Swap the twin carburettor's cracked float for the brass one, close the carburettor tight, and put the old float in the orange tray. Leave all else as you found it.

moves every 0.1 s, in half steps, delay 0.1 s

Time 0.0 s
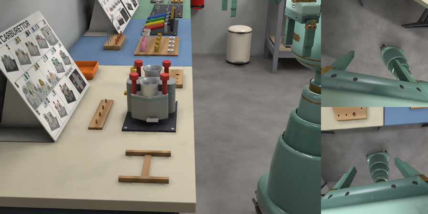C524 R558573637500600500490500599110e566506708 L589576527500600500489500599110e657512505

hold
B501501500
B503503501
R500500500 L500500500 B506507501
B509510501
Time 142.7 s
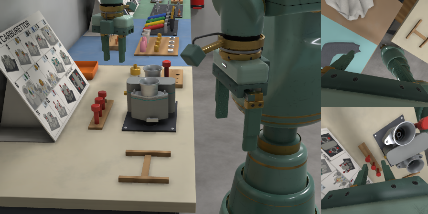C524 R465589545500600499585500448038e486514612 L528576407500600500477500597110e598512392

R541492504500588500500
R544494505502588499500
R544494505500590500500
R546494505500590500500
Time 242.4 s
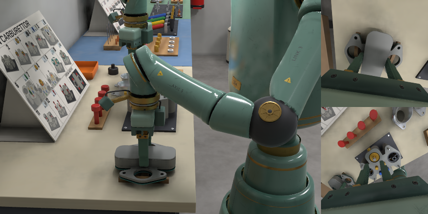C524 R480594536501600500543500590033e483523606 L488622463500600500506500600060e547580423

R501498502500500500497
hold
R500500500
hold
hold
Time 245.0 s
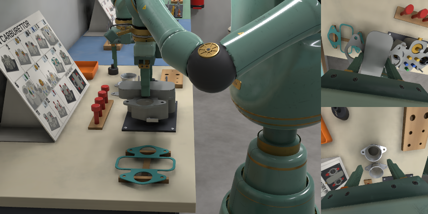C524 R468612595500600499600499498075e511533648 L488594501500600499506501600060e519558440

R500550510 L502496566e479500556
R500538503 L502494566
R502520499 L502498563
L501500562
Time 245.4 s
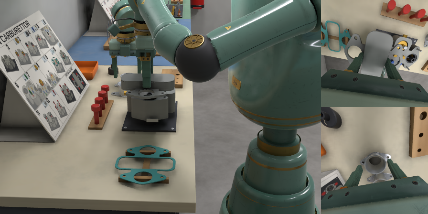C524 R468622597500600500600500494072e510536647 L489593516500600499506501600060e515557452

L502500563e490504557
R500498500 L505500561
L506500555
L506500545
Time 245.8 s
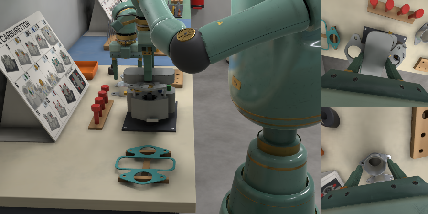C524 R468623597500600500600500494072e510536647 L489594529500600499506501600060e513557464

L505500534
L504498522
L502498509
hold
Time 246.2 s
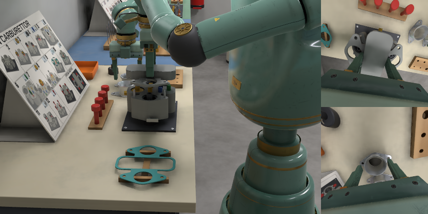C524 R468623597500600500600500494072e510536647 L490594536500600499506501600060e513557469

L500498500
hold
hold
hold
hold
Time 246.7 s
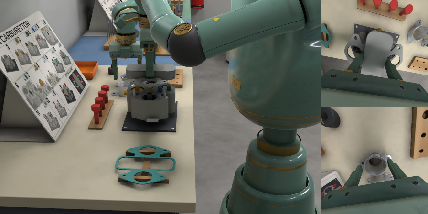C524 R468623597500600500600500494072e510536647 L490594536500600500506500600060e513557469

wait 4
L494496485e504506492
L486496468
L474496452
L465498439
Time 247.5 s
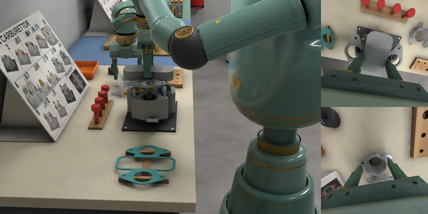C524 R468623597500600500600500494072e510536647 L487594530500600500506500600060e513558464

L458498434
L457498432
L459500431e509510466
L459506431
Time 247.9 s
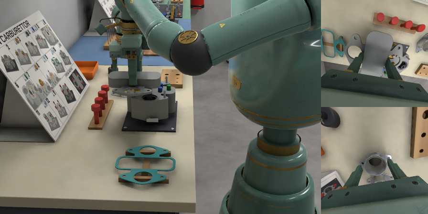C524 R468623597500600500600500494072e510536647 L477594515500600500506500600060e515559456

L457510432
L454510435
L456512438
L457514440
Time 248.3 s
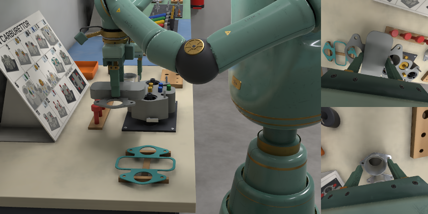C524 R468623597500600500600500494072e510536647 L467597501501600500506500600060e517560451

L457516445e506512501
L456516448
L457524450
L456534451
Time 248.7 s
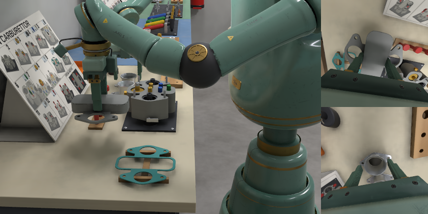C524 R468623597500600500600500494072e510536647 L457602489501600500506500600060e517562451

L458548457
L464558462
L478564474
L489564486
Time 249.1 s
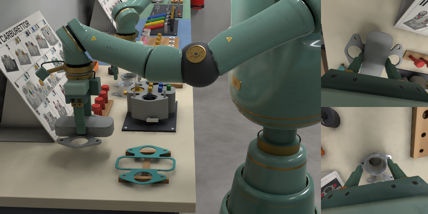C524 R468623597500600500600500494072e510536647 L450615480501600500506500600060e517563455

L496556495
L499542498
L500524500
L501512502
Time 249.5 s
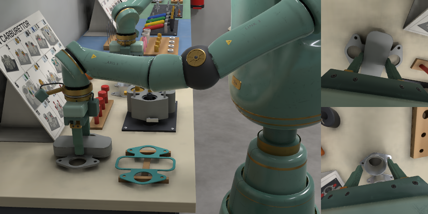C524 R468623597500600500600500494072e510536647 L449625479500600500506500600060e518565457

L501506502
L503502500
L503500500
hold
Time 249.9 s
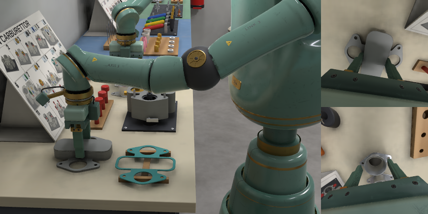C524 R468623597500600500600500494072e510536647 L449626479500600500506500600060e518566457

hold
L500498500500500500514
L500498500500500500510
hold
hold
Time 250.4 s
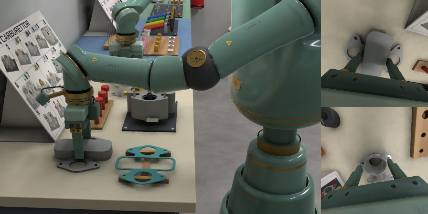C524 R468623597500600500600500494072e510536647 L449626479500600500506500600070e518566457

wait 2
L502484499
L504470499
L512464493
L525466486
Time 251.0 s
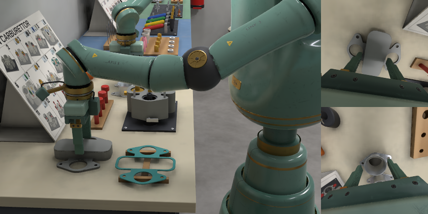C524 R468623597500600500600500494072e510536647 L450621479500600499506501600070e519566454

L540476477
L553486471
L559496469
L559502469500500497503
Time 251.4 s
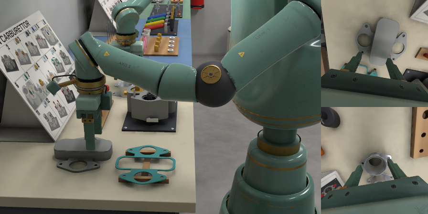C524 R468623597500600500600500494072e510536647 L460617473499600499506501600070e526572442

L557506470
L556506471500500497495
L552510473
L546516475
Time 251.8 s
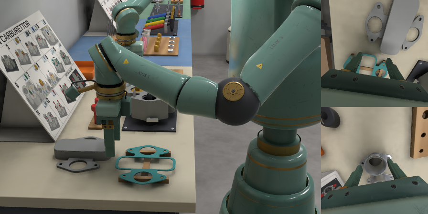C524 R468623597500600500600500494072e510536647 L472618467500600500506500600068e535575432

L536520481500500500500
L523522488
L511516494
L504506499499500498503
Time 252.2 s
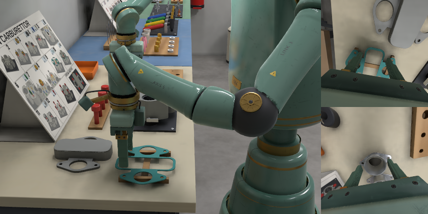C524 R468623597500600500600500494072e510536647 L477623464500600500506500600068e540578429

hold
L500498500500500500496
hold
hold
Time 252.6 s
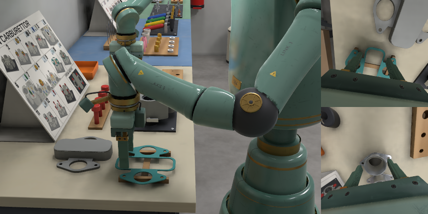C524 R468623597500600500600500494072e510536647 L477623464500600499506501600066e540578429

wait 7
L498502501
L497504500
L497506500
L498508501
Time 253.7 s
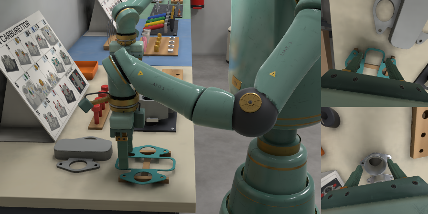C524 R468623597500600500600500494072e510536647 L477624464500600499506501600066e540578429

L500512500
L502512499
L500510500
L501506502
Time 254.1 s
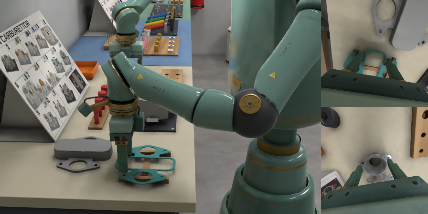C524 R468623597500600500600500494072e510536647 L476626464500600499506501600066e540579430

L501504502
hold
hold
hold
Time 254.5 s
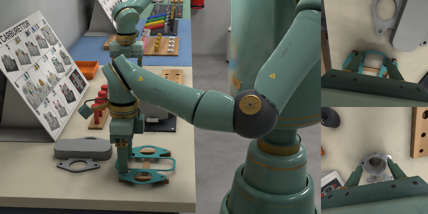C524 R468623597500600500600500494072e510536647 L477627464500600499506501600066e540579430

L502498499500500500497
hold
L500498500500500500497
L500500500500500500497
L500500500500500500497
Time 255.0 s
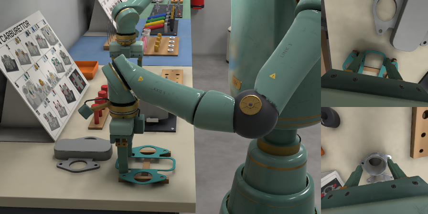C524 R468623597500600500600500494072e510536647 L477627464500600499506501600060e540579430

L500500500500500500497
L500500500500500500497
L502500499500500500497
hold
L501500502500500500497
hold
L500498500
L502494499
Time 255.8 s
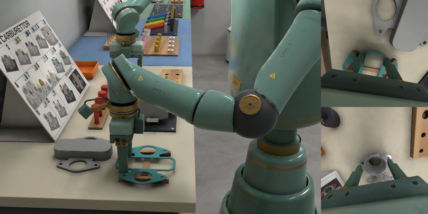C524 R468623597500600500600500494072e510536647 L477627464500600499506501600059e540579430

L502490499
L501488502
L500486500
L500486500
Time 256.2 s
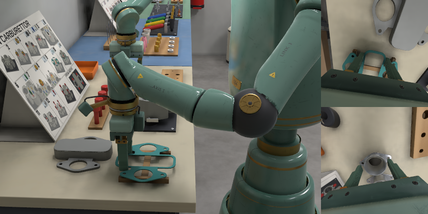C524 R468623597500600500600500494072e510536647 L477624464500600499506501600059e540578429

L500488500
L500490500
L500492500
hold
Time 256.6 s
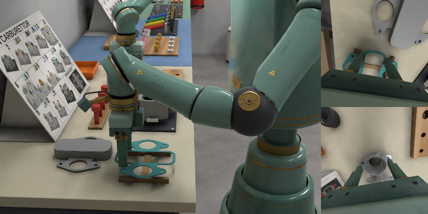C524 R468623597500600500600500494072e510536647 L476622464500600499506501600059e539577429

hold
hold
L500488500
L501476502
L502464506
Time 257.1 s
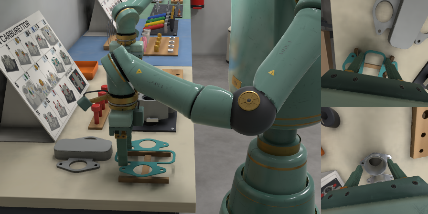C524 R468623597500600500600500494072e510536647 L476621464500600499506501600059e538576428

L504456509
L504450515
L503450520e480476497
L501454532
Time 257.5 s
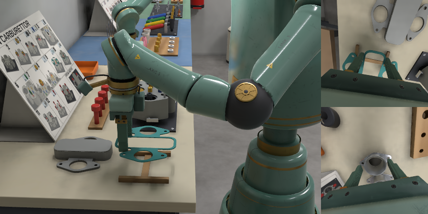C524 R468623597500600500600500494072e510536647 L477610467500600499506501600059e535571426

L501458544
L503460558
L505466566
L503474568
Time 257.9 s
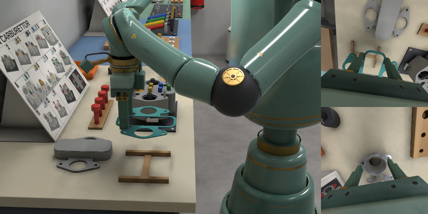C524 R468623597500600500600500494072e510536647 L477602477500600499506501600059e528565430

L503480568e472490539
L502486566
L502490566
L501492564
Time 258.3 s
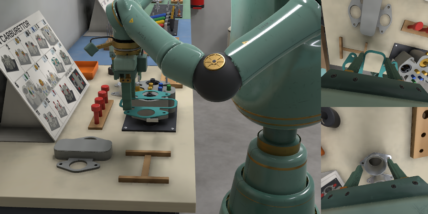C524 R468623597500600500600500494072e510536647 L478598494500600499506501600059e521562439

L501492564
L499492566e480496550
L499492568
L498494571
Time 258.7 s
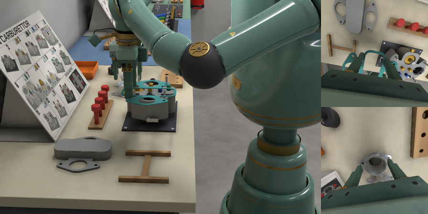C524 R468623597500600500600500494072e510536647 L478597506500600499506501600059e517560450

L498496571
L501498572e489500563
L502500573
L503502575
